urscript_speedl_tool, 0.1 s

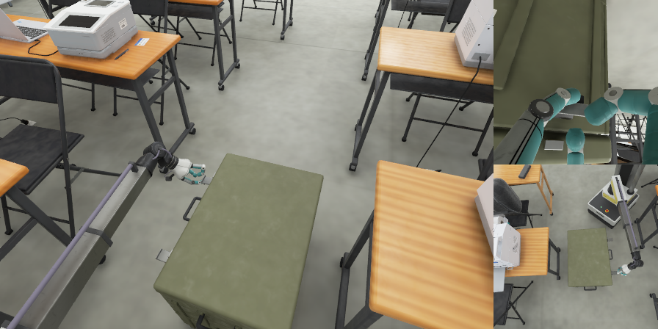R -238 958 782, 65 76 1, 28 -25 93, 11, tips 0 -3 148, 17 9 109, -17 9 108. Camera 1352, -3 74 67, 100 4 0

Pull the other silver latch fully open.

speedl(in_tool([0.007, 0.001, 0.014, 0.05, 0.09, 0.17]), a=5)
rq_move(233)
set_thumb([0.000, 0.000, 0.000])
set_index([0.000, 0.000, 0.000])
set_middle([0.000, 0.000, 0.000])
